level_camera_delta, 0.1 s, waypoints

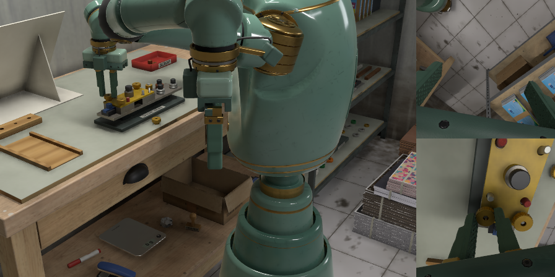R -282 535 1410, 0 100 0, 97 0 -22, 23. L 7 363 739, 0 100 0, -1 0 -100, 110. Base. Camera 638, 0 43 90, 100 1 0

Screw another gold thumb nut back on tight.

R500499501500557500490 L500500500 B500500500
